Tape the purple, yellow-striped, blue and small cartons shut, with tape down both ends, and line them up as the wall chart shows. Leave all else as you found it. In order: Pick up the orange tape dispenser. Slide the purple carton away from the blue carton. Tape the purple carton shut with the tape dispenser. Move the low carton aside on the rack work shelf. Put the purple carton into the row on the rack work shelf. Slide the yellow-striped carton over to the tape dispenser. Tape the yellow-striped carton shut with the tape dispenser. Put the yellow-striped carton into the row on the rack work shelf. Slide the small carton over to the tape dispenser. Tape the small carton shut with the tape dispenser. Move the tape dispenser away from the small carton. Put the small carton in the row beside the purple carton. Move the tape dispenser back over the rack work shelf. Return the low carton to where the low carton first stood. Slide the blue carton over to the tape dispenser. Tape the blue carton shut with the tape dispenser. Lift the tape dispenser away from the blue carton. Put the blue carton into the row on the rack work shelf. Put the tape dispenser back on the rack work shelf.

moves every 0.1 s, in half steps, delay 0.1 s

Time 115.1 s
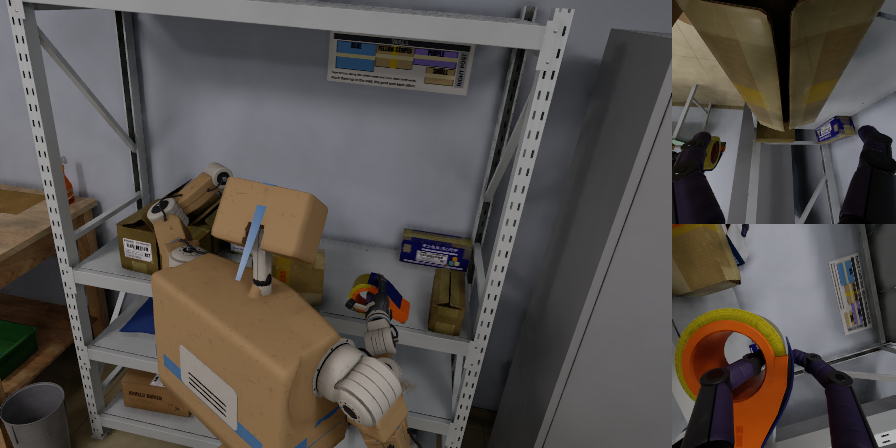C525 R542683538501492600532406492020t500477646i500513646e553727425 L470691609571570500499501600126t500589637i500411638e390658569

R560442490508502527500 L610480436501514494500t500489505i500514506
R558442490508502527500 L610480434499514492500t500492502i500515503
R558438490509502525500 L612482433499514490500
R556440490511502526500 L612480435499514492500t500496500i500513500
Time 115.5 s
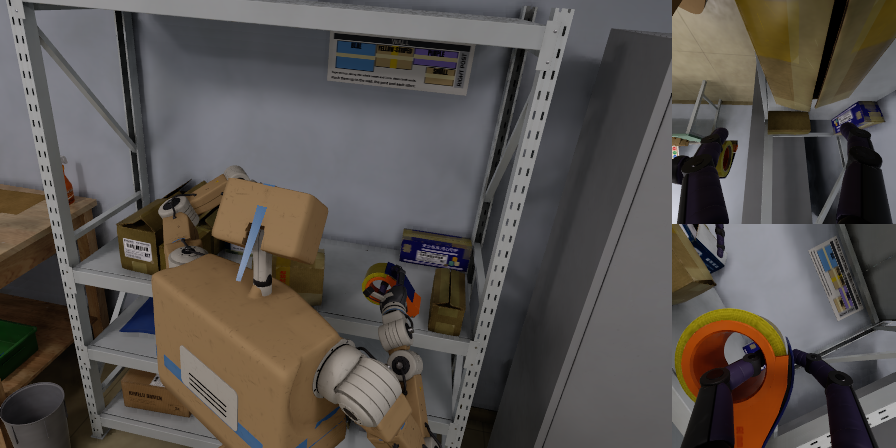C525 R554672536505487599548414487020t500477645i500514646e562722427 L492688597574567493509500600126t500573646i500429646e398657572

R558440490510502528500 L612480433499514492500t500495500i500512500
R558442490508502527500 L610480434499514492500t500490500i500512500
R558438488510502528500 L612480433499514492500t500490500i500512500
R558438488510502528500 L612480433499514492500t500491500i500505500
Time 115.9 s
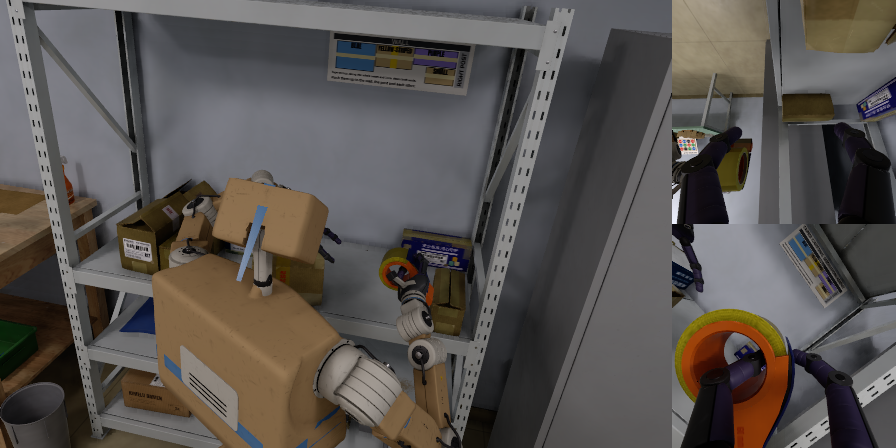C525 R566660535509483598564426481020t500477645i500514646e572715428 L516684584576563485519500598105t500565646i500444647e415658576

R556440490508502527500 L608482434499514490500t500493500i500505500
R558438490508502527500 L612482433501514490500t500493500
R558440490510502528500 L610482434501514492500t500492500
R554444491509502525500 L601482439499512492500t500499500i500507500
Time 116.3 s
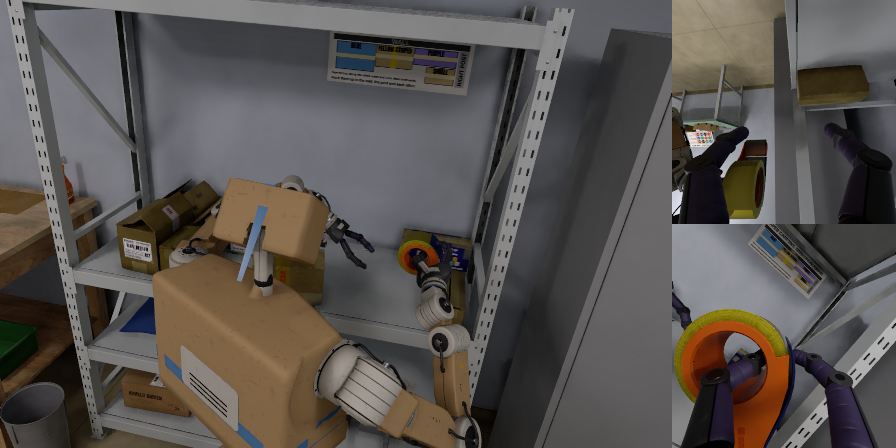C525 R579648533514479597577441476020t500477645i500514646e579707431 L540681570577558476530500595087t500554646i500451647e436657576

R533462492506502517500 L564488460t500490500i500521498
Lt500498500i500499500
L496496499502500498500i500494500
Lt500502500
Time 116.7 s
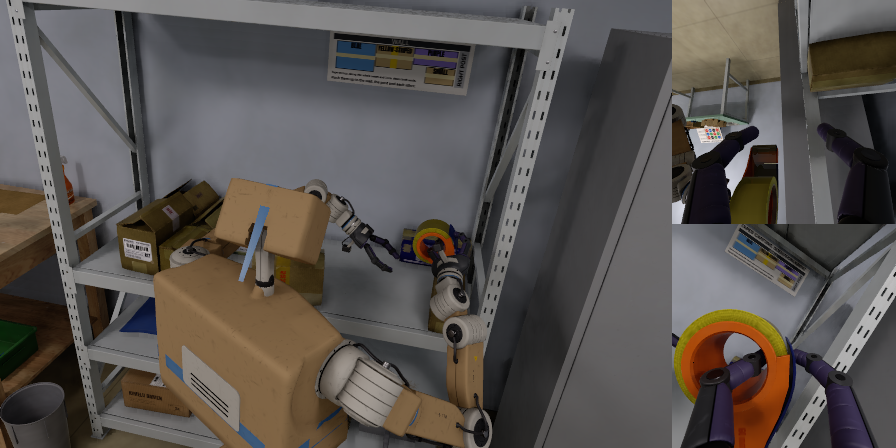C525 R587641532518477596584453473020t500478645i500514646e582703432 L555679562578556471535499594066t500546646i500464646e449655572

hold
hold
R498496498
R496494499 L494498499
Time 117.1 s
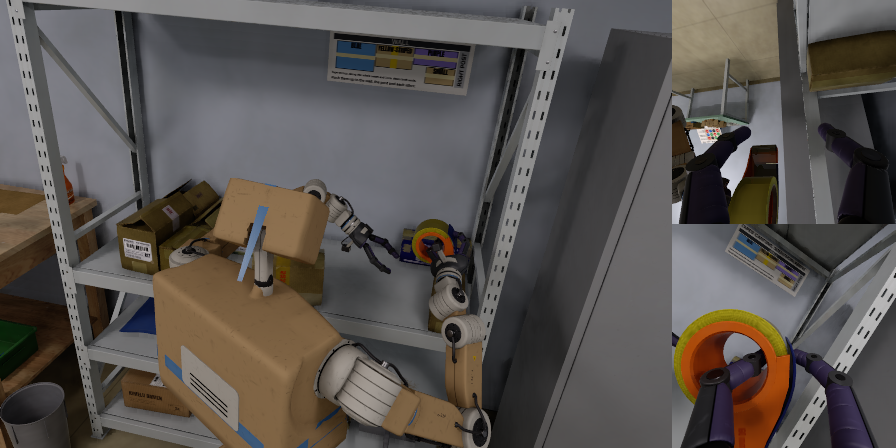C525 R587641532518477596584452473020t500478645i500514646e582703432 L555679562578556471536498593079t500548646i500453646e449655572

R494494501
hold
Rt500528487i500462477
hold
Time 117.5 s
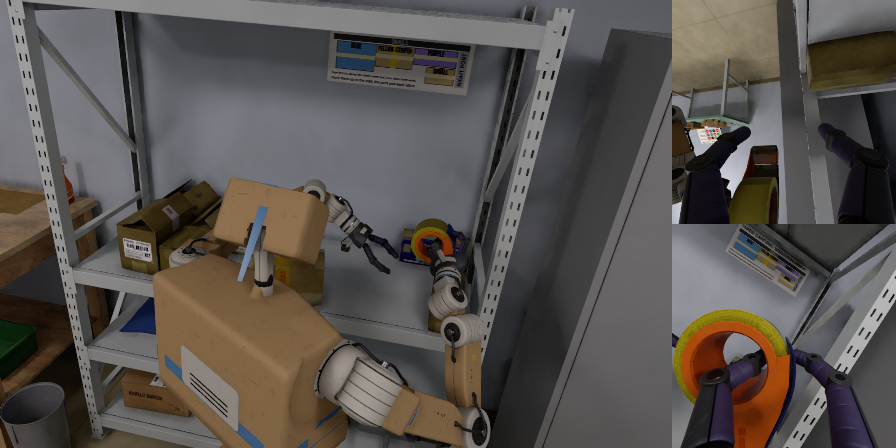C525 R586640533518477596584452473020t500478645i500514646e582703433 L554679562578556471536498593079t500548646i500453646e449655572

hold
B499503503
B498511510
B497523521
B495536533
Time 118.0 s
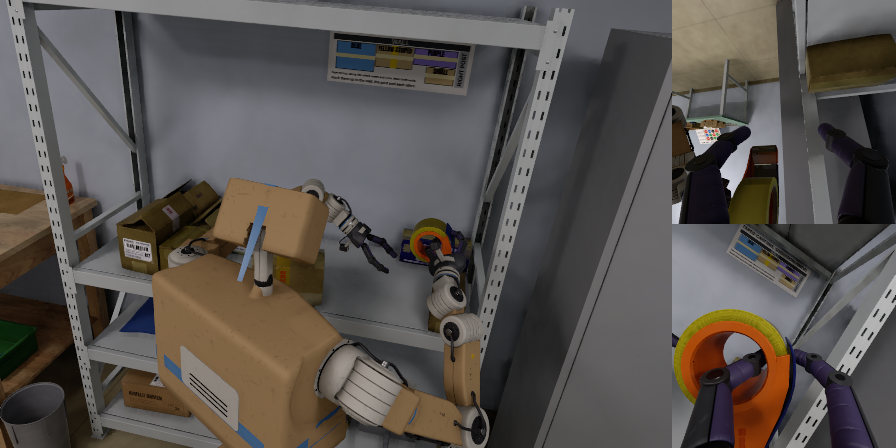C525 R585641534517477596584453474020t500478645i500514646e581703435 L552679564578556473534498594079t500548646i500453646e445655573

B492547543
B490555550
B489560555
B489561557
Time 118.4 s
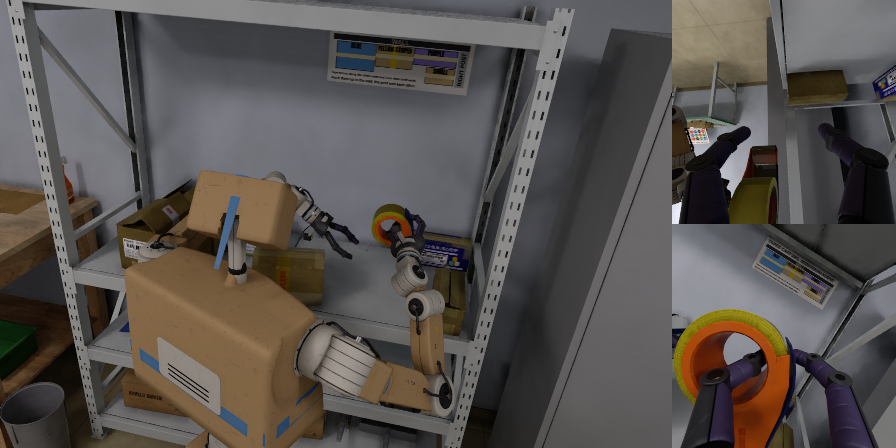C525 R556640559505477597586452484020t500478645i500514646e565703459 L520679584581556482523498597079t500548646i500453646e414655579

B490560556
L499498496 B491556551
B491549545
B493539536
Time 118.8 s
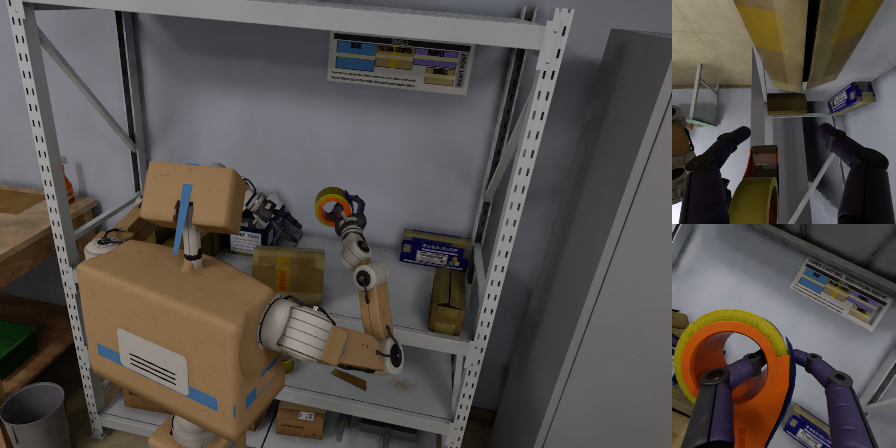C525 R511640586488477597588452500020t500478645i500514646e536703492 L471679604583556497505498600079t500548646i500453646e364655580

L505496493500500500500 B496528525
B498514513
hold
R507498495500498502500
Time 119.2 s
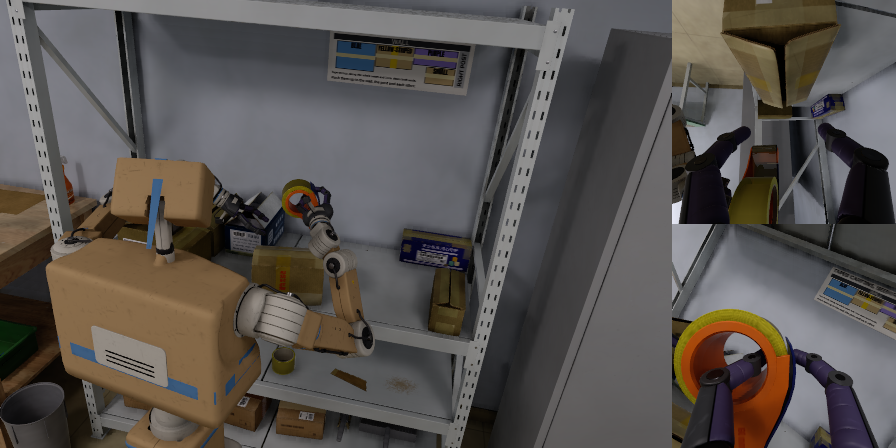C525 R494640594482477596588452505020t500478645i500514646e528703498 L453679609583555502499499600079t500548646i500453646e352655579

hold
hold
hold
hold
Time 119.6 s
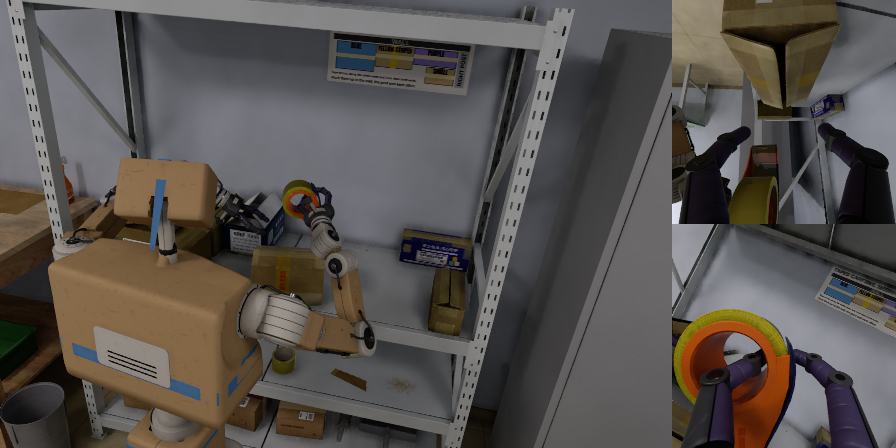C525 R495641593481477595588453506020t500478645i500514646e527703499 L454679609583556502499498600079t500548646i500453646e352655579

hold
R547536512497502522500 L501508496499500504500
R591574527494504544500 L501518496499500510500
R609586529495504552500 L500524498500500512500
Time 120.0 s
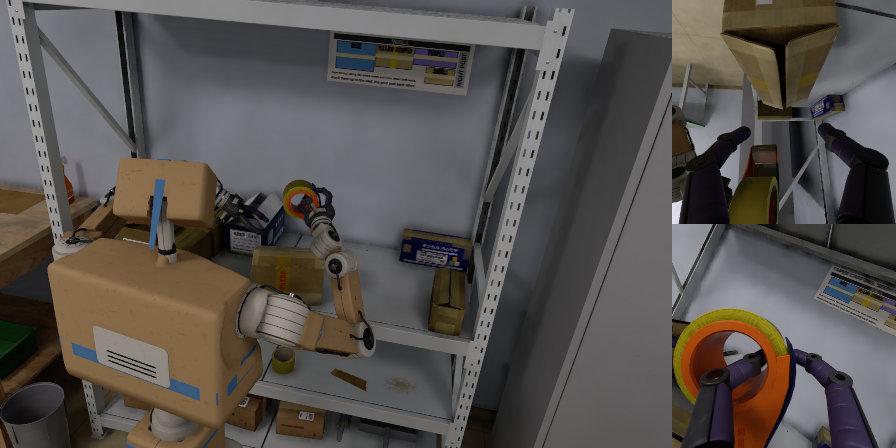C525 R498643595483477596590458506020t500478645i500514646e527705497 L454680609583556502499499600079t500548646i500453646e352655579

R600574524497504550500 L501522496500502512500
R592568521498506546500 L499522496498502512500
R584562518498506544500 L499520496499500510500
R574554516499504540500 L501516496499500508500
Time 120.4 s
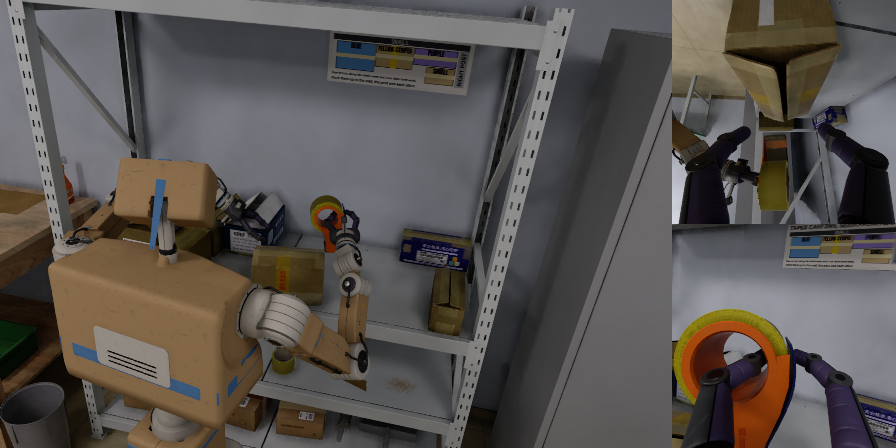C525 R521661601494476597600493504020t500478645i500514646e523714489 L454686609577564500500499600079t500548646i500453646e356653579

R563546515498504532500 L500514498499500508500
R549536513498502526500 L500510498501500506500
R535526509499502522500 L498508498501500506500
R524516505498502516500 L497506495
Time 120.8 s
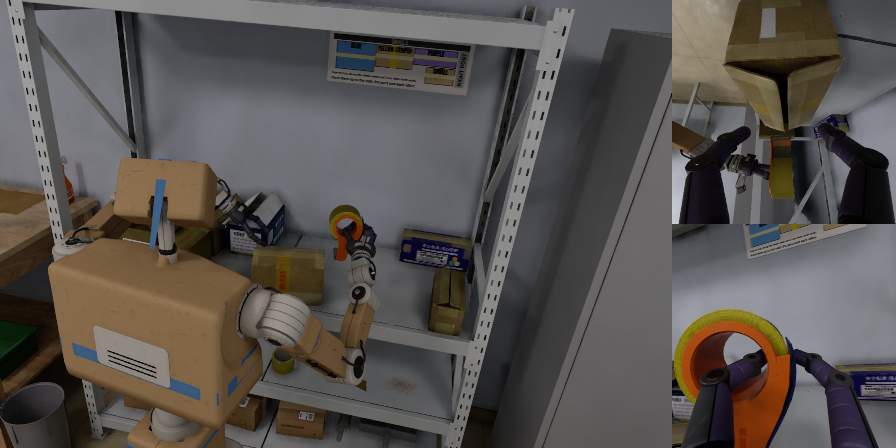C525 R536673605502477597598518502020t500478645i500514647e521715488 L455689609574568500500500600079t500548646i500453646e359652579

R514508502499502508500 L497502495
R504500499499502504500
hold
hold
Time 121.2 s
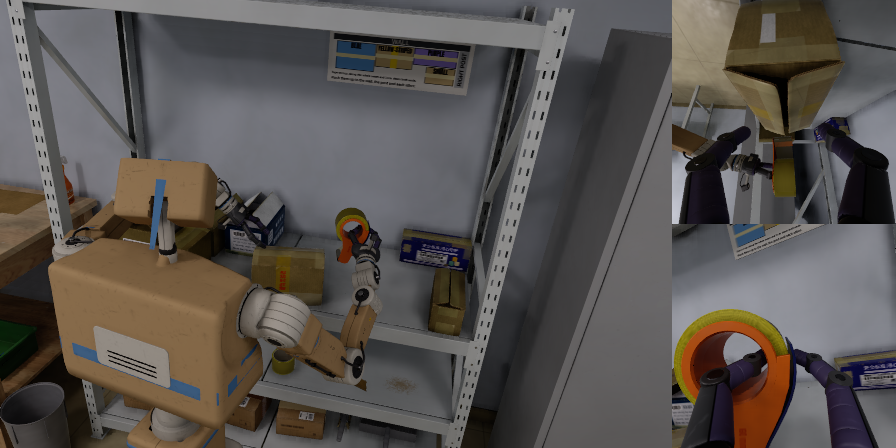C525 R540676606505478597597525501020t500478645i500514647e521715489 L455690609572569500500500600079t500548646i500453646e360652579

hold
Rt500527488i500462476
hold
R496494499 L496498497
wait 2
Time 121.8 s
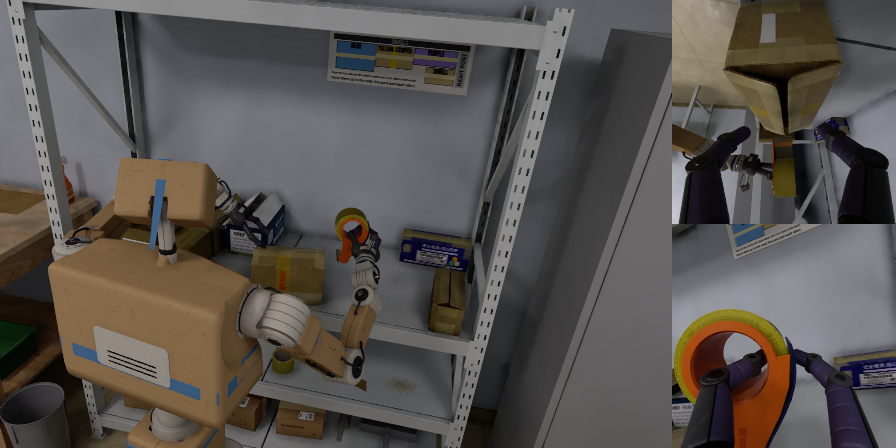C525 R539676606505478598597525501020t500478645i500514647e521716489 L454690609572569500500500600079t500548646i500453646e360652579

L497498495
hold
R498498500500500502500 L501498496
R497518504501502508500 L522504499
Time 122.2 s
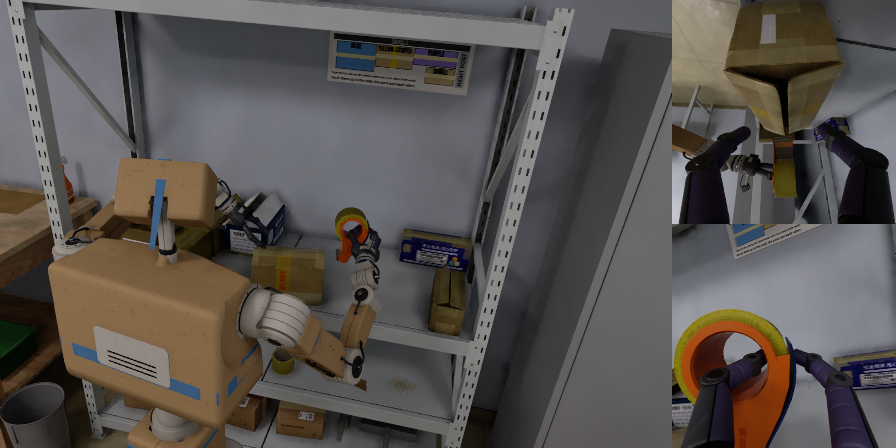C525 R539676606505478598597525501020t500478645i500514647e521715489 L454691609572569500500500600079t500548646i500453646e360652579

R497538508502504514500 L544512500500498500500
R499550508502504516500 L557518500
R499548506502504514500 L559520498500498500500
R495548503500504512500 L551526499
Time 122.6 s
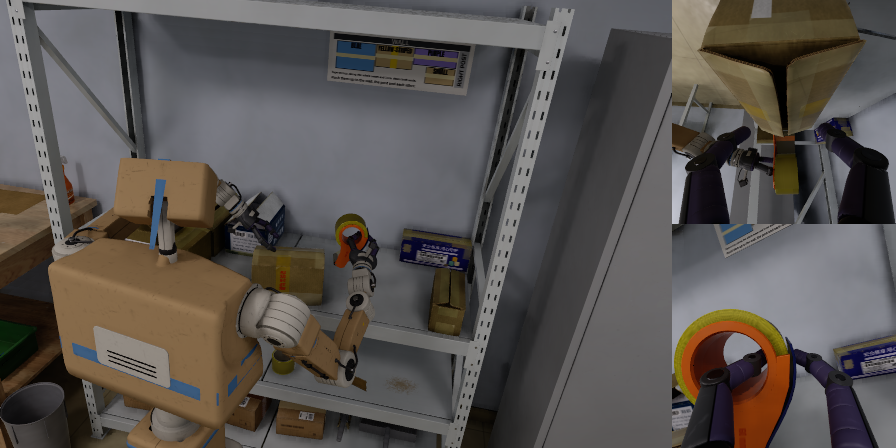C525 R539685608509478597594534499020t500478645i500514647e516718489 L464694610572569500499501600079t500548646i500453646e368652577

R492548503501502510500 L539536497
R488548502 L523548497
R482542502499502504500e488506498 L508552497
R472526500e486508498 L498534498
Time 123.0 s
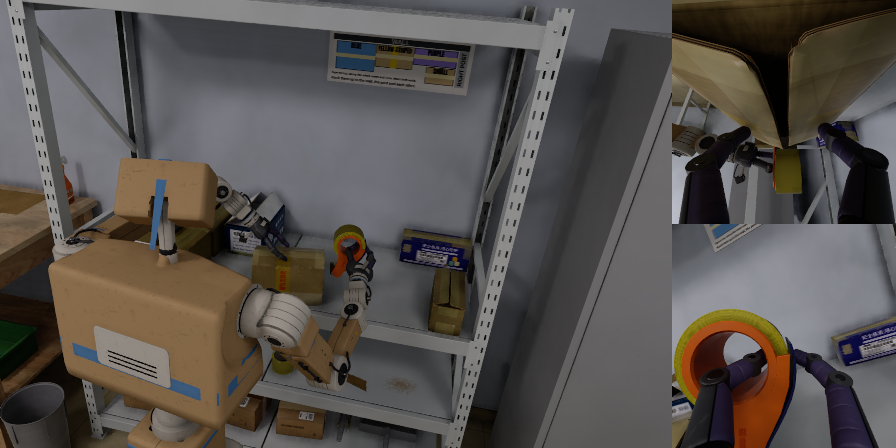C525 R538696609512479597592539498020t500478645i500514647e511721488 L472703610572569500499501600079t500548646i500452646e379655574

R464508497e480508499 L494516497
R464500499e479508503 L494516497
R472496500e483504504
R482494500501500504500e487504504 Li500500501
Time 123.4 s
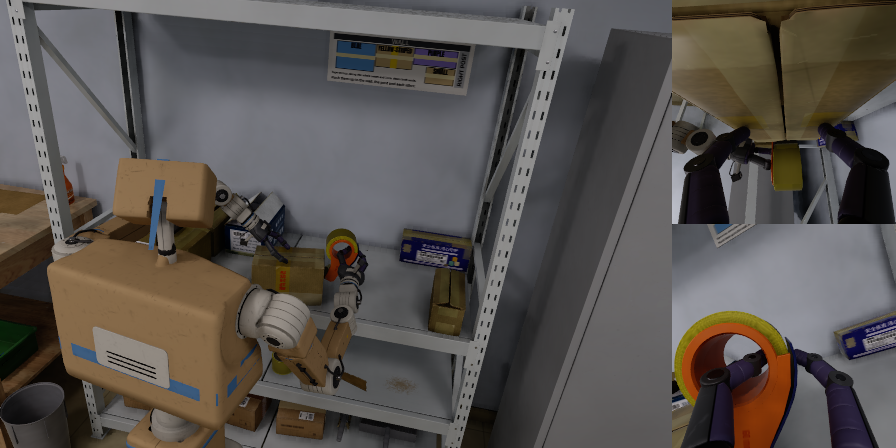C525 R532699608513479597592539497020t500478645i500515647e507723487 L473704610573568501499500600079t500548646i500452646e379657575

R488486500503500508500t500525489i500460475e489500507
R490474501505500509500e491498509
R492462501e492496511 Li500501502
R492458499504500503500
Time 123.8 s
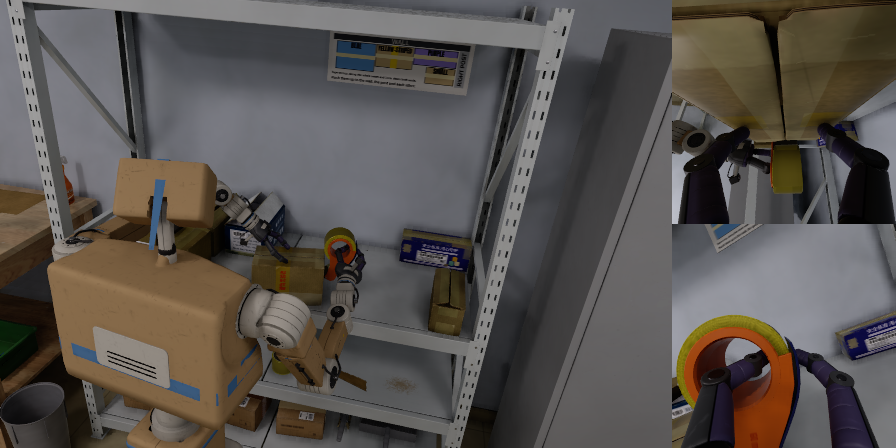C525 R530696609514478596591542496021t500479645i500516647e505723488 L473704610573568501499500600079t500548646i500452646e379657575

R492458499502500500500
R492458499502498500500
R490456499502498498500 Li500501501
R486454500501498492500
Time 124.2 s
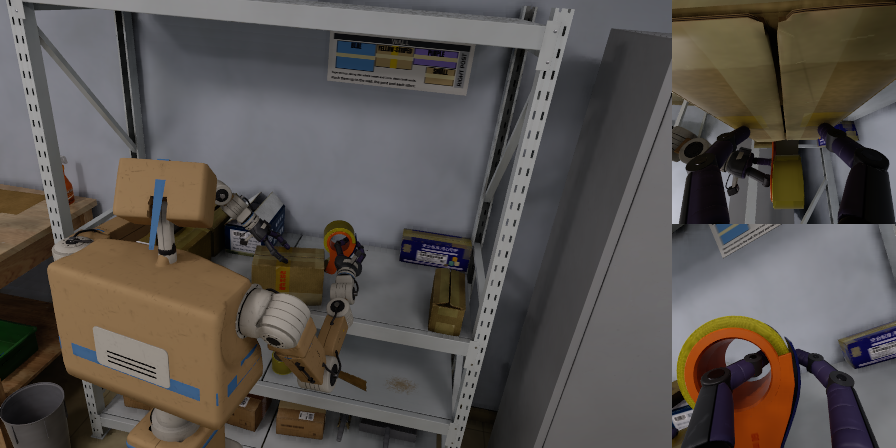C525 R530689609513477596592539497021t500479645i500517647e506723489 L473704610573568500499501600079t500548646i500452647e379657575

R478452499502500486500 Lt500501500i500502501
R462450499503500476500t500524490i500458474
R448448499503500466500
R436454499501498460500
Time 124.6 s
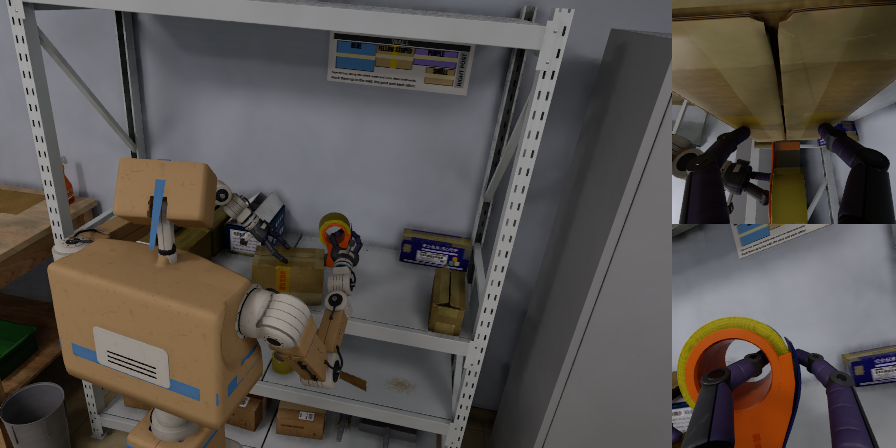C525 R523679609509474596598520496021t500479645i500517647e507721491 L473704610573568500499501600079t500548646i500452647e379657575

R428462498502498454500
R424478498502498458500
R421486499501498462500
R419494499501498466500i500457472
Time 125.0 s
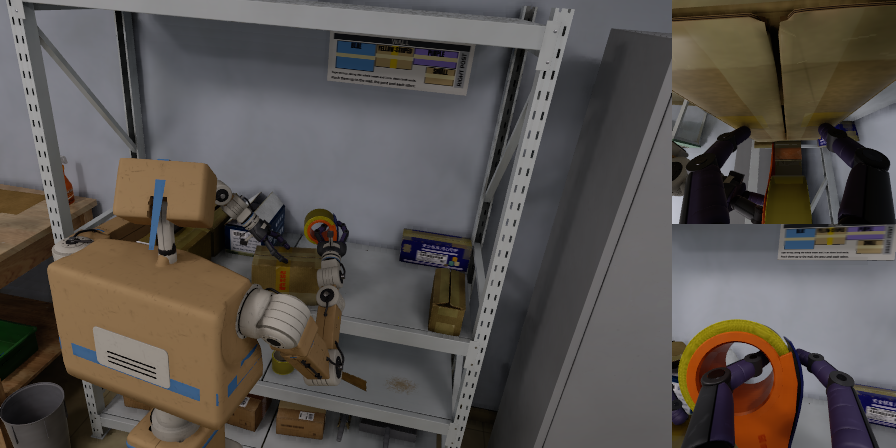C525 R510673608500471596599489496022t500480645i500518648e508720491 L473704610573568500499501600079t500549646i500453647e379657575

R430502498500498474500e495502503 L492514497
R456502500500498486500e500500502 L484500498
Re498500502 L464486497t500499500
R492500499 L414480496
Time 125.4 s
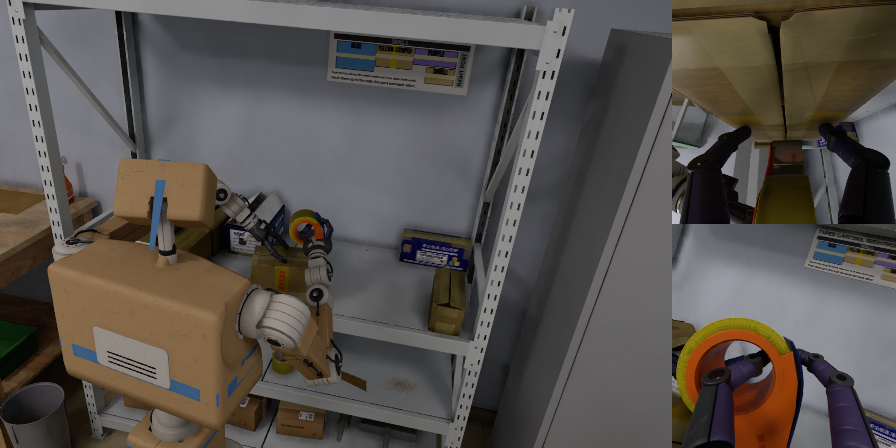C525 R499673608494470595596471497021t500480645i500517648e508721492 L471704610572569500499501600079t500549646i500453647e378657575

L362482493i500499499
L333494493
L345504495
L404504495
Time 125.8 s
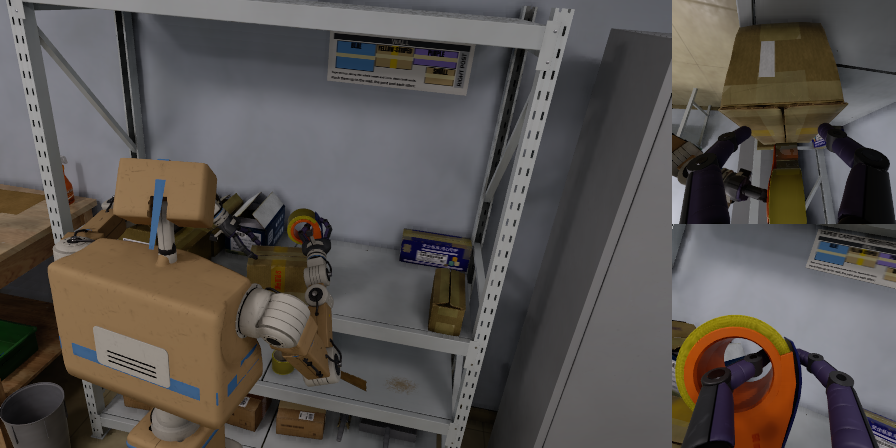C525 R498673608494471595596471497021t500479645i500517648e507721492 L443702609573569502498499600078t500548646i500453647e352661579

L466500495
R504502499500500502500
Rt500523491i500457471
hold
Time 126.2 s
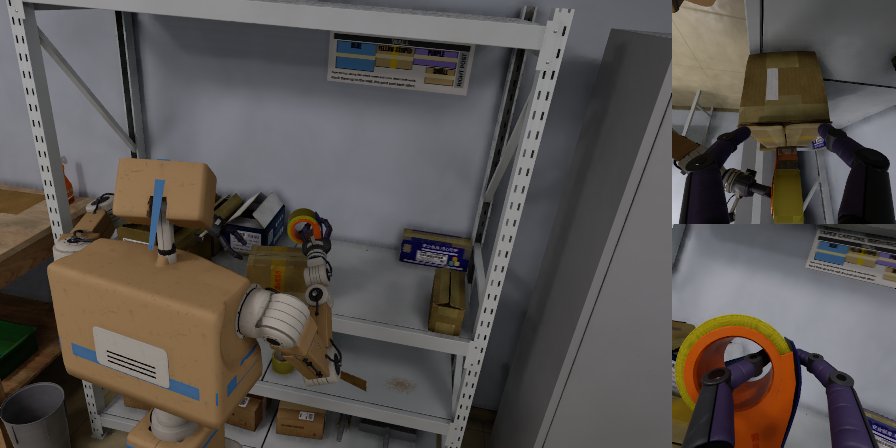C525 R498673608494470595596471497021t500479645i500517648e507721492 L435702609572569501499500600079t500548646i500453647e341663578

hold
R486502498499498492500 L491536495500498502500
R472504498498496482500 L489570490499496504500
R466506499499498478500 L507560493
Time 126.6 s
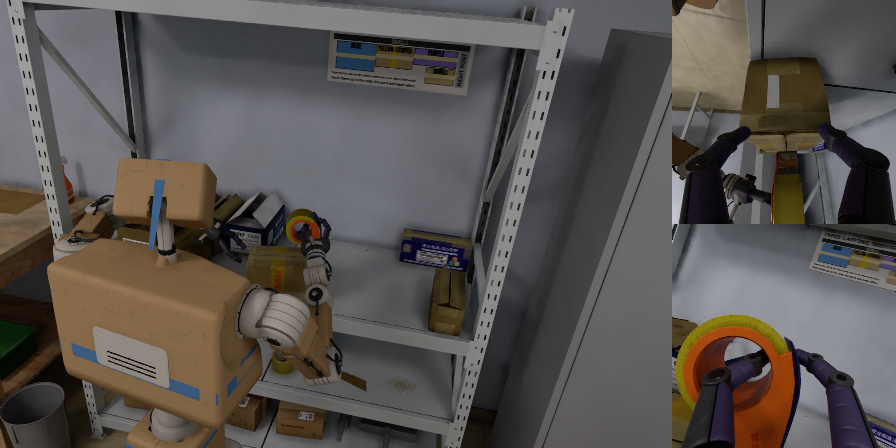C525 R496673608492471595594467498021t500479645i500517647e508720492 L434708608572570501498501600079t500548646i500453647e340664578

R468506500499500480500 L531534498
R470504498500500488500 L542512500502500498500
R466504497 L545502498501500496500
R460500497 L543496498501500492500
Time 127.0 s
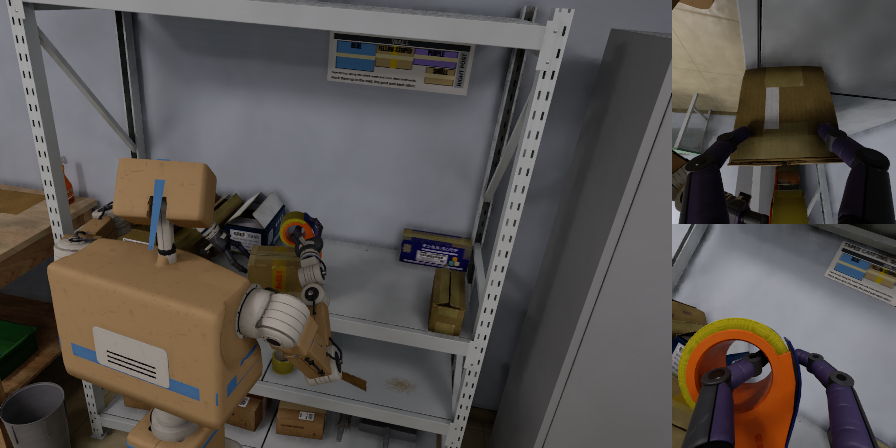C525 R489674608487472595589454498021t500479645i500517647e508720492 L440715609572570502497500600079t500548646i500452646e344669578

R462498497 L543496498502500486500
R462498497 L545496496500498482500
R462498495 L545496498501498480500
R462496495 L543496498503500478500
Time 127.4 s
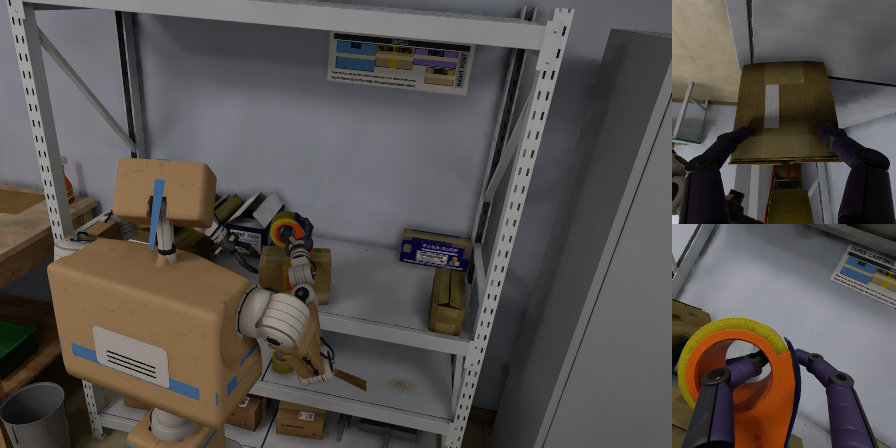C525 R481674608487472595589454498021t500479645i500517647e502722493 L450715609579561502497501600079t500548646i500452646e349674578

R464496495 L543498498501500478500
R464498495 L543498498501500478500
R464496495 L545498498501500476500
R462498495 L545500498502500474500
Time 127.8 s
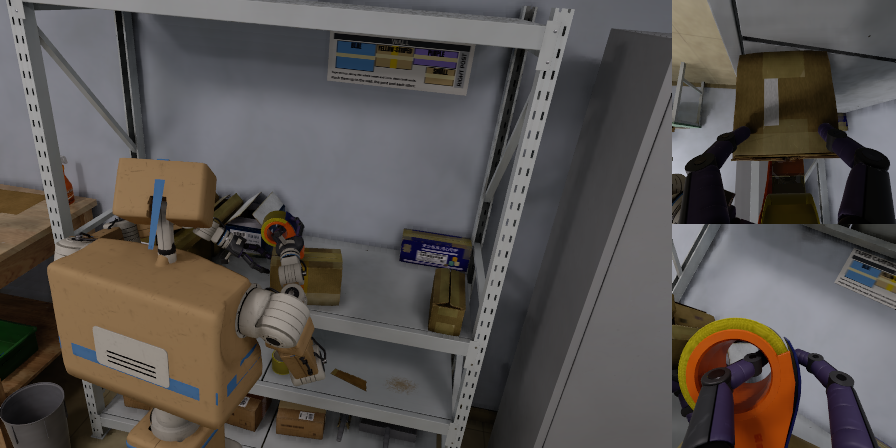C525 R474674608487472595589454498021t500478646i500516647e498722494 L458715609587549502497500600079t500548646i500452646e351679577

R462496497 L541500498501500476500
R460498497 L527498498502498484500
R462496497 L510496497501498494500i500500501
R466496495
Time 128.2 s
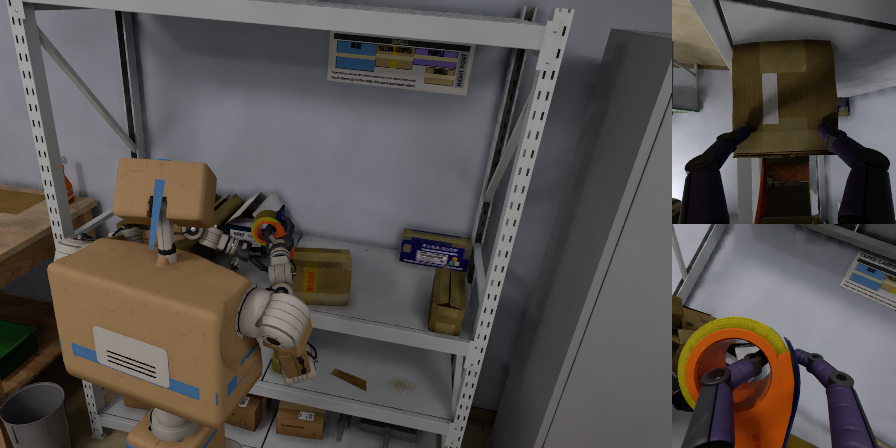C525 R466674608487472595589454499021t500478646i500516647e492723495 L465715610593537503497500600079t500548646i500452646e354685575

R474496496
R482494496 L503498496i500501500
hold
hold
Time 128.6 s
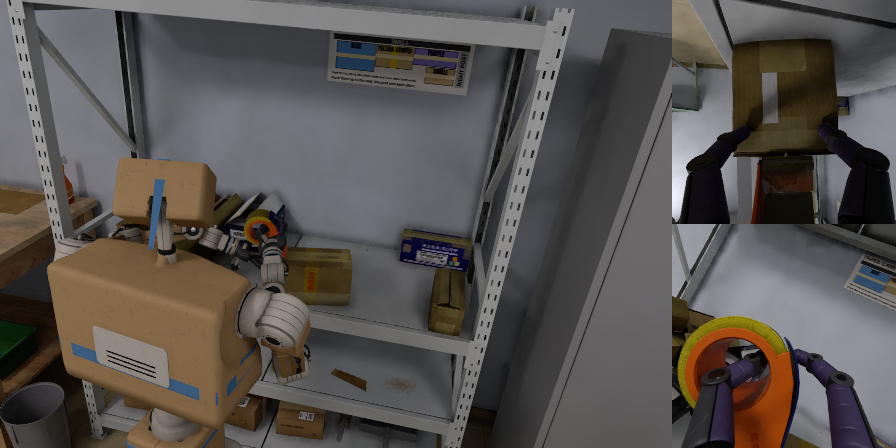C525 R462674607487472595589454499021t500478646i500516647e488723495 L465715610593537503497500600079t500548646i500452647e354686575

Lt500496500i500506500
Lt500492500i500512500
R494494497497500504500 Li500511500
R490494499494500499500i500458471 Lt500497500i500505500
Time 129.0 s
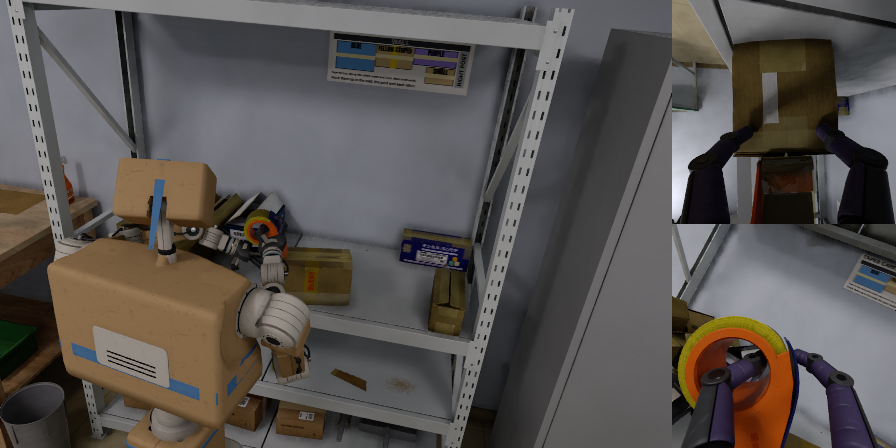C525 R462674607487473595589454499021t500478646i500516647e487723495 L465715610593537503497500600069t500544646i500458647e354686575

R494494497492502483500 L500498498500498500500t500501500i500499500
R503494496494504467500 L496496497t500503500i500496500
R506494497498504473500 L470492496t500503500i500495500
Rt500528488i500461473 L438484494t500505500i500493500
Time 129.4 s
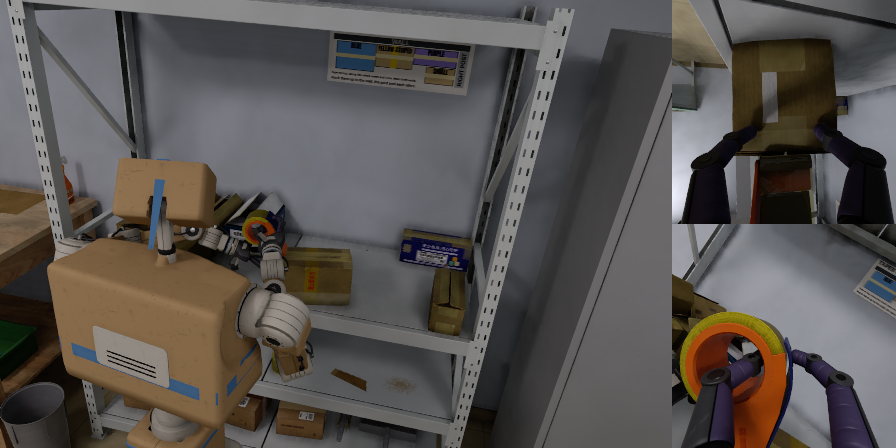C525 R461673607485479597580440499020t500476647i500513645e489722497 L464715610593536504496500600068t500544646i500459647e354686575

L402468493e409484498
R498496498500500500500i500462475 L378452491
R490498497499500490500 L368434490499502504500
R478504495501500478500e513494508 L366420492499502510500
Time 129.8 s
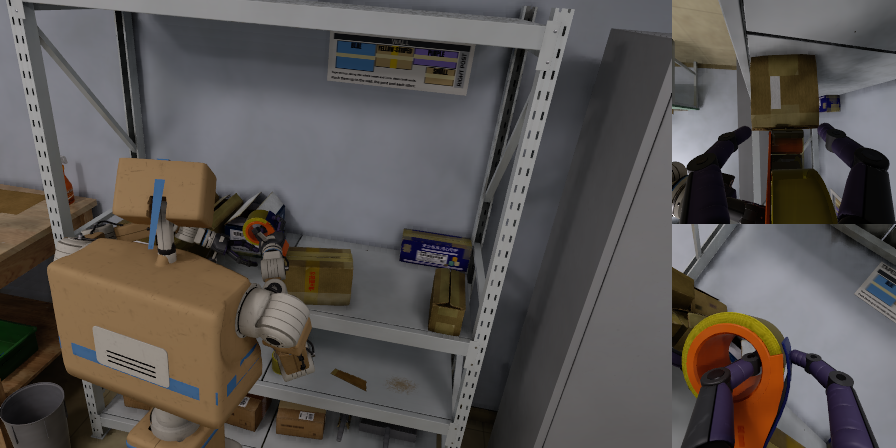C525 R460674608485480597579438499020t500475647i500513645e490721497 L443708609593537505495500600078t500548646i500453647e335683573

R462512495501500462500 L376416491498502512500
R448522495501500446500 L394420492498502514500
R440536496503500434500 L420424495500502514500
R438546496504500428500 L446428497500502514500
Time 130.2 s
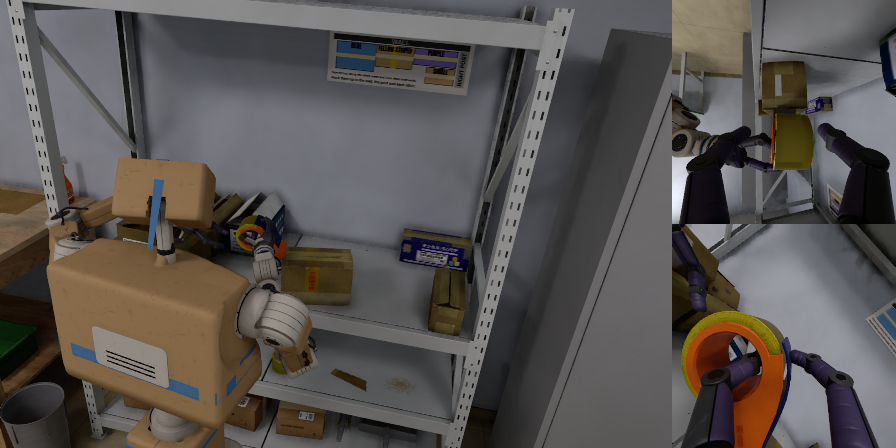C525 R451678607479485597554416498020t500475647i500512645e492720499 L418691607589545505495500600078t500548646i500453647e316672568

R442558494502500424500i500463476 L468446498498502514500
R448566493503498422500 L484464496498502512500
R458578494503498420500 L495478495
R468576496502500424500e514484516
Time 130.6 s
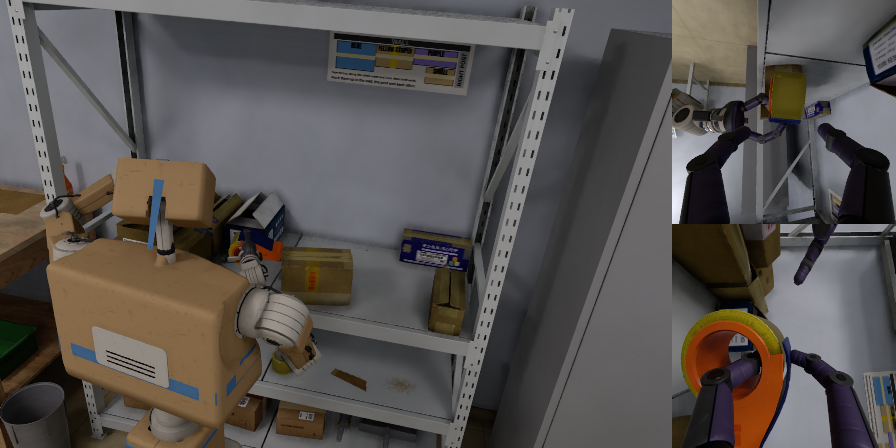C525 R438692606473496596500400496020t500475647i500512645e493719501 L411682607585552504496500600078t500548646i500453647e314663568

R488552496501500448500e514488512
R506524497501500478500
R513516496498498498500
R510514497499496510500t500530487i500464477
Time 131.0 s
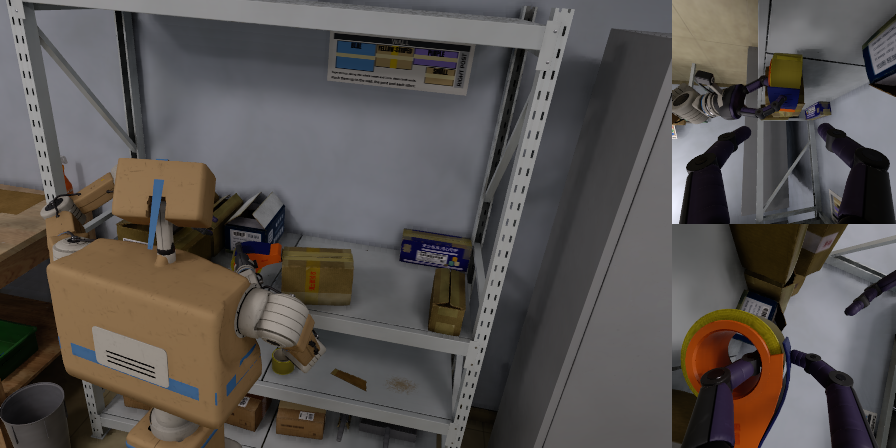C525 R436703606473503596469405494020t500475647i500512644e496717502 L411681607585552504496500600078t500548646i500453647e314662568

R508516497498496514500
R510520497500498512500
R512522498
R512522498500500502500
